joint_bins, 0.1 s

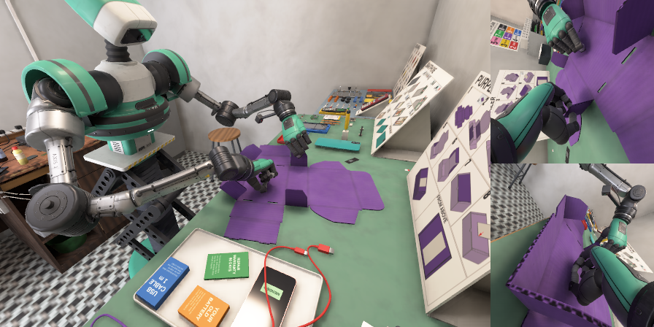R joints 47 39 -47 98 82 -52 -64, 536 -49 -2, 39 20 -90, -3 98 20, 0, tips 15 45 102, 19 55 104, 6 45 63, -10 43 56, -22 42 51. L joints 47 26 -29 91 56 -69 -63, 615 108 39, 50 7 -86, -13 99 0, 0, tips 18 -36 107, 19 -53 108, 7 -43 74, -10 -40 66, -22 -39 60. Torso joints 230. Base. Camera 696 -570 395, -35 80 -49, 93 36 -8

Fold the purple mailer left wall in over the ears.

128 128 128 128 128 128 128 0 128 128 128 128 128 128 128 128 128 128 128 128 128 128 128 128 128 128 128 128 128 128 0 129 123 125 129 133 124 128 128 127 128 128 127 128 128 127 128 128 128 128
